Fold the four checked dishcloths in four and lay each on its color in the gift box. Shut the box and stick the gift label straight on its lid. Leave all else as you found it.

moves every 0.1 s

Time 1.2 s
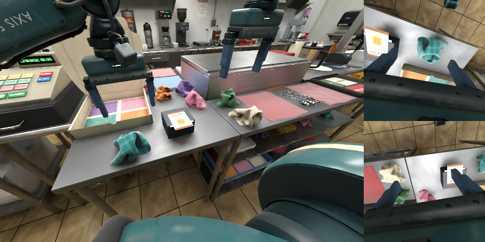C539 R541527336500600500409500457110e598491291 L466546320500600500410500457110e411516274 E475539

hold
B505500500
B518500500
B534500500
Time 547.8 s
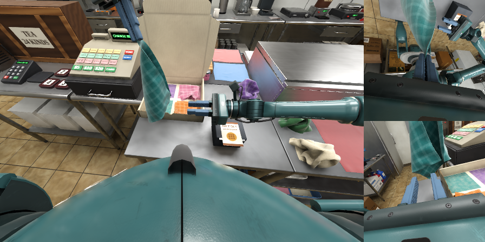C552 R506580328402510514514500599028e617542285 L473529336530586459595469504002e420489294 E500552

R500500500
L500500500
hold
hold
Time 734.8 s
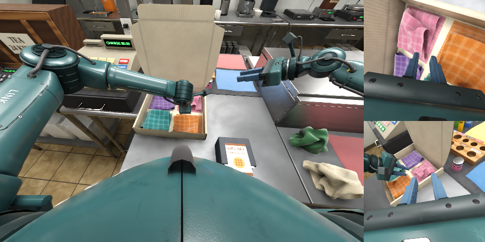C552 R557567357427548549556500583030e629542263 L505606358509581557502557418024e431535314 E500552

L489480489
L490481490
L494489494
L498496498
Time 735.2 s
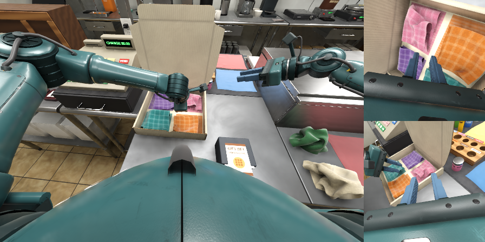C552 R557567357427548549556500583030e629542263 L501598355509581557503557418024e426531313 E500552

hold
hold
R500500500 L507506507502502499522
L514512514504505498500
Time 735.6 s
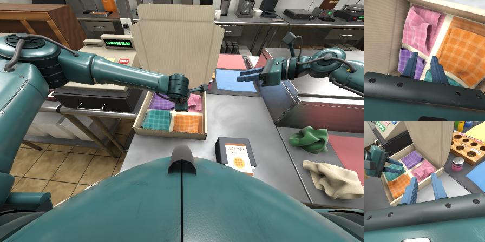C552 R557567357427548549556499583030e629542263 L503600356511580559501559419034e426532313 E500552

L516515518505506498500
L514514518506506498500
L514514517506506498500
L514514518505506498500
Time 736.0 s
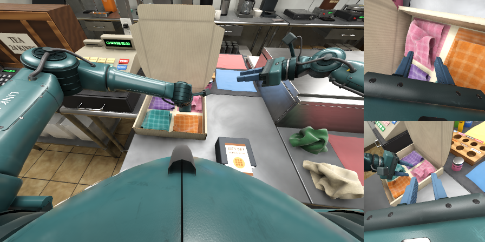C552 R557567357427548549556500583030e629542263 L510606364519575563496565424046e430538314 E500552

L515514518505506498500
L514513517505506498500
L509508510503504499500
hold
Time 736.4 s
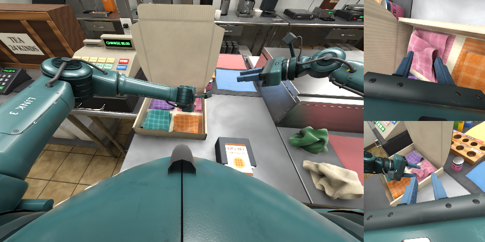C552 R557567357427548549556500583030e629542263 L514611370524571566492569428046e434543314 E500552

L500500500
hold
hold
L501503503
L502506506
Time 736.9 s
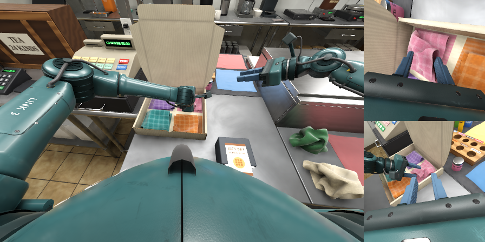C552 R557567357427548549556500583030e629542263 L515611371524571566492569428046e435543314 E500552

L503508507
L503508507
L503507507e507502500
L503506506
